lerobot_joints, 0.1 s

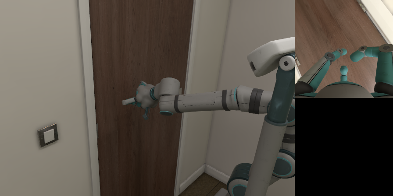R joints -11 -29 25 114 -48 20 32, 627 2 1212, 84 -9 -54, 53 36 77, 20, tips 0 0 179, 25 15 132, -25 15 132. Camera -195 814 1775, 60 -67 -42, -73 -68 3
{"j1.pos": -11.3, "j2.pos": -28.7, "j3.pos": 25.5, "j4.pos": 113.5, "j5.pos": -48.2, "j6.pos": 19.8, "j7.pos": 31.8, "grip.pos": 11, "thumb_x.pos": 0.0, "thumb_y.pos": 0.4, "thumb_z.pos": 178.6, "index_x.pos": 25.2, "index_y.pos": 14.7, "index_z.pos": 132.3, "middle_x.pos": -25.2, "middle_y.pos": 14.7, "middle_z.pos": 132.1}

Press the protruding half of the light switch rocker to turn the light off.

{"j1.pos": -17.4, "j2.pos": -30.1, "j3.pos": 29.8, "j4.pos": 111.6, "j5.pos": -54.5, "j6.pos": 22.2, "j7.pos": 45.0, "grip.pos": 11, "thumb_x.pos": 0.0, "thumb_y.pos": 0.5, "thumb_z.pos": 179.4, "index_x.pos": 25.0, "index_y.pos": 14.9, "index_z.pos": 132.0, "middle_x.pos": -25.2, "middle_y.pos": 14.8, "middle_z.pos": 132.1}
